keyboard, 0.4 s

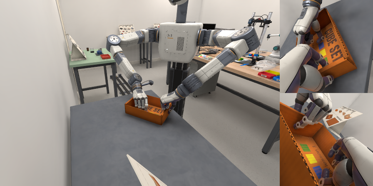R 20 502 711, 10 88 -46, 22 -47 -85, 15, tips 16 29 106, 16 74 108, 6 43 74, -10 40 66, -21 39 59. L 143 482 684, -3 100 -1, 92 2 -39, 0, tips 15 -34 124, 19 -52 123, 7 -46 59, -10 -43 56, -22 -42 51. Camera 1367, -1 47 88, 100 1 0

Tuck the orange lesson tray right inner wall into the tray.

R> a1 r25 s2 z29 thumb 0 -2 1 L> d1 r30 w3 z8 thumb -3 28 7 index -3 -20 6 middle 0 0 -1
